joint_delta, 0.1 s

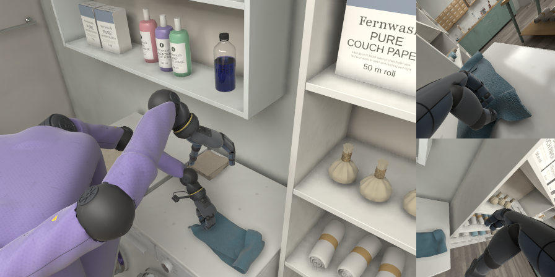R joints 119 -1 -91 76 -99 87 -103, 489 73 510, 0 0 -100, 100 0 0, 83, tips 17 -11 104, 26 92 107, 7 92 107. L joints 35 50 -62 80 86 -32 -40, 460 289 21, 2 -4 -100, -65 75 -4, 6, tips 17 -19 105, 26 -40 106, 7 -40 106. Torso joints 498. Camera 478 -628 1062, 1 82 -57, 100 -4 -5

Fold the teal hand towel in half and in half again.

R500500500499500500499500 L498497499496501501497494t504464486i500521487m500512494
